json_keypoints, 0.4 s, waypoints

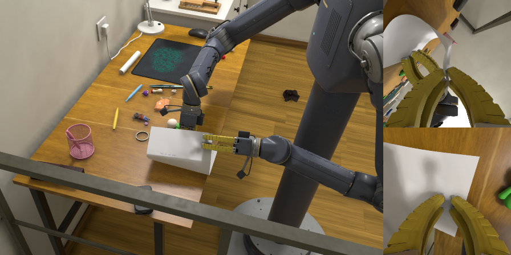R 488 36 10, 9 32 -94, -27 -90 -34, 13. L 436 102 119, 96 -25 -8, 24 71 66, 0. Camera 564 940 953, -7 -73 -68, -100 5 5
{"right": {"points": [476.9, -3.1, 123.5, 492.5, 50.4, 16.0, 483.7, 20.7, 5.0]}, "left": {"points": [320.1, 132.2, 128.1, 438.2, 109.1, 125.7, 433.4, 94.8, 112.2]}}

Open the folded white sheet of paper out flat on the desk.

{"right": {"points": [478.5, -2.1, 118.3, 494.2, 51.5, 10.9, 485.6, 22.7, 0.0]}, "left": {"points": [320.2, 128.0, 123.7, 438.1, 104.0, 120.9, 433.4, 90.7, 106.7]}}
